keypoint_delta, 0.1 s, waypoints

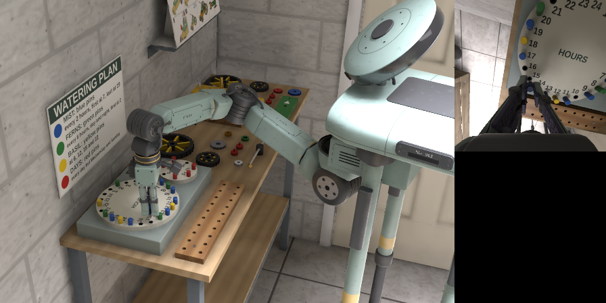R -185 932 1291, 1 100 0, 6 0 100, 11. Base. Camera 1045, 1 51 86, 100 -2 0

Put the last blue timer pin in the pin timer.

R499511501499499508498500487 B500501500
